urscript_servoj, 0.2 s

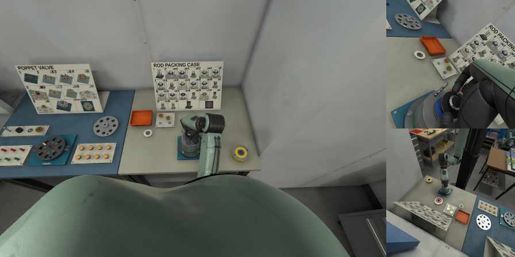R joints -28 3 122 23 -95 -29, 422 289 154, -4 1 -100, 41 91 -1, 28, tips 22 24 130, 23 88 131, 8 54 76, -14 51 68. Torso joints 762. Base. Head 34 58. Camera 87 39 878, 44 30 -85, 56 -83 0
servoj([-0.4800, 0.0482, 2.1240, 0.4097, -1.6608, -0.5129])
rq_move(193)
set_thumb([0.022, 0.024, 0.130])
set_index([0.023, 0.088, 0.131])
set_middle([0.008, 0.054, 0.076])
set_ring([-0.014, 0.051, 0.068])
set_torso([0.762])
set_base([0.000, 0.000, 0.0000])
set_head([0.5984, 1.0104])

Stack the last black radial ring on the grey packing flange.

servoj([-0.4498, 0.0613, 2.0911, 0.4683, -1.6761, -0.5029])
rq_move(226)
set_thumb([0.022, 0.039, 0.125])
set_index([0.025, 0.073, 0.126])
set_middle([0.008, 0.053, 0.077])
set_ring([-0.014, 0.052, 0.068])
set_base([0.000, 0.000, -0.0002])
set_head([0.5959, 1.0104])
